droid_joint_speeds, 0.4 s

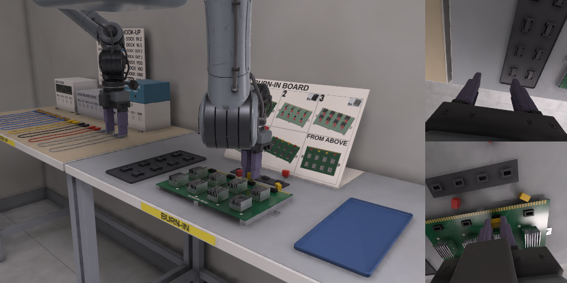R joints 0 1 -35 93 22 -93 13, 378 -55 51, 1 0 -100, 0 -100 0, 19. L joints 76 80 -122 126 -51 -27 -53, 240 371 123, 0 0 -100, 0 -100 0, 60. Torso joints 629. Base. Camera -408 -631 403, 71 65 -26, 68 -74 1

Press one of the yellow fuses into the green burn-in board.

[0.00, -0.01, 0.01, -0.02, 0.00, 0.02, 0.00, 1.00, 0.00, 0.00, 0.00, 0.00, 0.00, 0.00, 0.00, 0.36, 0.000, 0.000, 0.000, 0.000]
